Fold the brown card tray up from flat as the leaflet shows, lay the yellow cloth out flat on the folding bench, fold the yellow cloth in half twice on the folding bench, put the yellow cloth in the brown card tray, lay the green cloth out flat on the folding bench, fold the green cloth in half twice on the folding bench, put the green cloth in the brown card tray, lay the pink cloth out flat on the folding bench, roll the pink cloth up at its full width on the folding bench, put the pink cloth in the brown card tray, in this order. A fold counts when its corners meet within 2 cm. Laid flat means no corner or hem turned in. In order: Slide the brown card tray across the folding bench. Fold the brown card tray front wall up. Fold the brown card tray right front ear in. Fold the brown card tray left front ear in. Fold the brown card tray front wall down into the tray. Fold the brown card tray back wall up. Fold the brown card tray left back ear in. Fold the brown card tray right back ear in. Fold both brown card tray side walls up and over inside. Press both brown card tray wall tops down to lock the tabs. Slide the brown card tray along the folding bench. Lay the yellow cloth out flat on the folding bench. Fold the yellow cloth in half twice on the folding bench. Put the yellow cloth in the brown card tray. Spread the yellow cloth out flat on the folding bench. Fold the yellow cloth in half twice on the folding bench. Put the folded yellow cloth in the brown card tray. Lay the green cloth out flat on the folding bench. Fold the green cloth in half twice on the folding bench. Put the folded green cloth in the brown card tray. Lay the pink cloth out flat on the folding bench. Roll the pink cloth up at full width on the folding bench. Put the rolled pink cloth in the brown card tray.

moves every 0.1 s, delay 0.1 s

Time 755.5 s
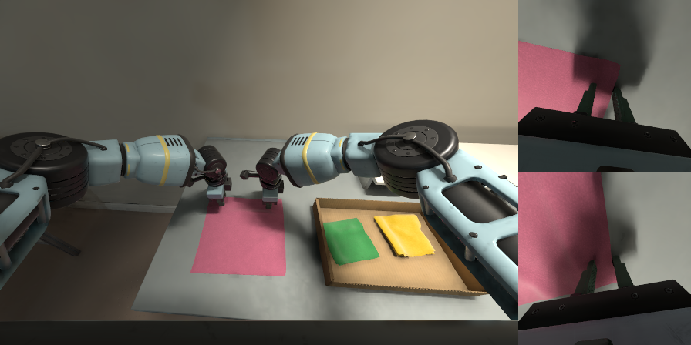C546 R509644350500599511502489599030e562549305 L466644353500599511501489599031e415553302 E500546

R500499500509500500497e506496500 L500499499509500500497
R500500500509500500500e505496501 L499499499509500499500
R500500499509500500500e504497500 L500499499509500499500
R500499499509500500500e504498500 L500499498509500500500
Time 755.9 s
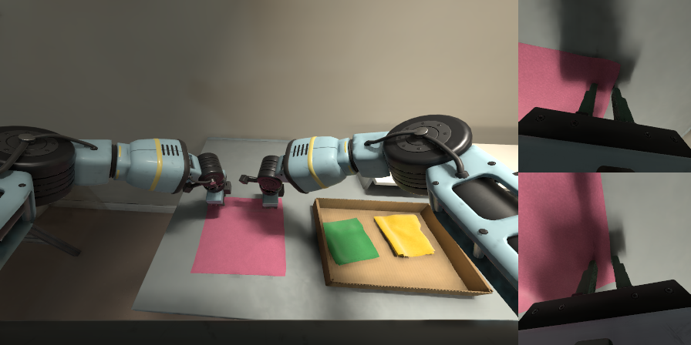C546 R509644350500597525502475597028e565548305 L466643353501597525501475597028e412550301 E500546

R500499500509500500500e504499500 L500499499509500500500
R500499499509500500500e504501500 L500500499509500500500e491505497
R500499500509500500500e504502500 L500499500509500500500e491508496
R500500500506500500500e502502500 Le494505498
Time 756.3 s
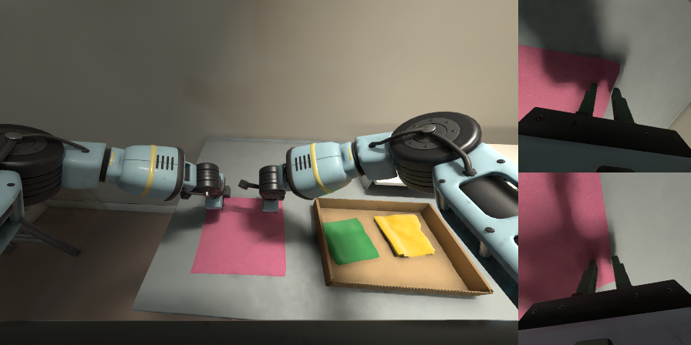C546 R509643350500593538502462593027e567547305 L466643352501592538501462592027e409549300 E500546

Re500502500 L500500501502500500500
hold
hold
L500501500
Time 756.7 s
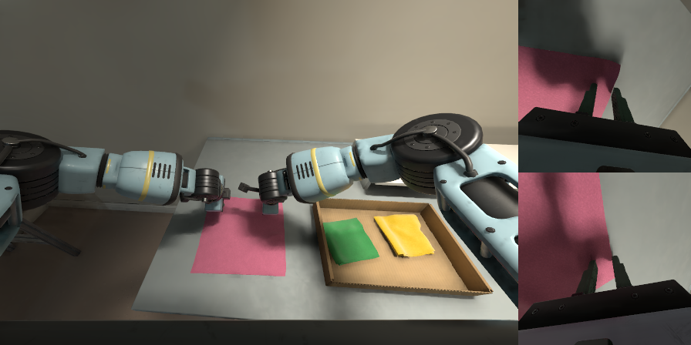C546 R509643350500590543502457590027e567548305 L466643353501590543501457590028e408551300 E500546

R500500500499500500506 L500499499499500500506
R501493496496500500500 L498493494496500500500
R502486492493500500512 L495486488493500500507
R502482491493500500500 L494483485493500500500
